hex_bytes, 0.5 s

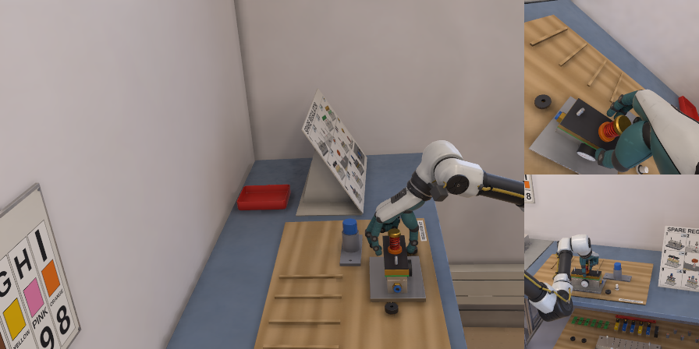R 216 683 1134, 0 100 -1, -99 0 16, 53, tips 15 14 124, 24 82 126, 6 82 125, -10 40 66, -21 39 60. Base. Camera 776, -4 39 92, 99 12 0

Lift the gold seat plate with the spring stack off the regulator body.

8017F886A800800800AB68098B97E67F37787F58057837ED8008007E37FF80C7EB800800800
